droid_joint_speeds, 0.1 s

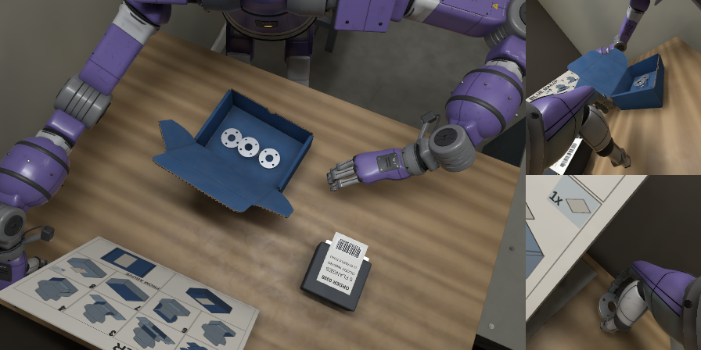R joints 81 37 -10 50 37 -64 -9, 666 -475 829, 1 -1 -100, 99 -15 1, 47, tips 15 11 125, 24 71 125, 6 74 126, -10 43 56. L joints 54 83 -32 119 126 -53 -64, 389 217 902, 5 -26 -97, -18 95 -26, 89, tips 15 5 124, 21 -99 125, 4 -99 125, -13 -99 122. Torso joints 368. Base. Camera 672 41 1792, -29 -3 -96, -7 100 -1

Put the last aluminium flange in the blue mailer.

[0.01, 0.00, -0.01, -0.02, 0.00, 0.01, 0.00, 0.67, 0.000, 0.000, 0.000, 0.000, 0.000, 0.000, 0.000, 0.000, 0.000, 0.000, -0.015, 0.012, 0.00, -0.01, 0.00, -0.01, -0.01, -0.01, 0.01, 0.07, 0.000, 0.000, 0.000, 0.000, 0.000, 0.000, 0.000, 0.000, 0.000, 0.000, 0.000, 0.000, 0.000, 0.000, 0.000, 0.00]
